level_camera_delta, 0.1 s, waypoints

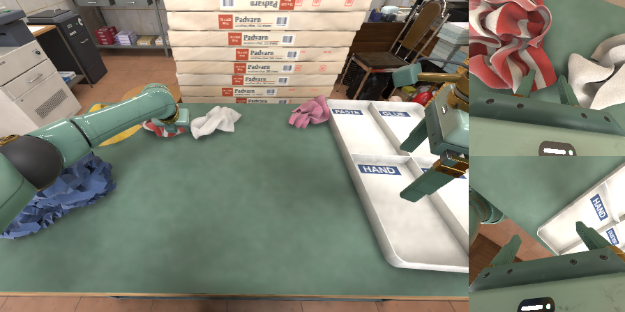R 300 253 204, 0 100 0, 50 0 87, 110. L -201 459 553, 0 86 50, 100 0 -1, 45. Base. Head 0 48. Camera 1295, 0 74 67, 100 0 0

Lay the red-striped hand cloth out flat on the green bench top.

R500500500500499501500 L501503500500501500499 B500500500 E496500
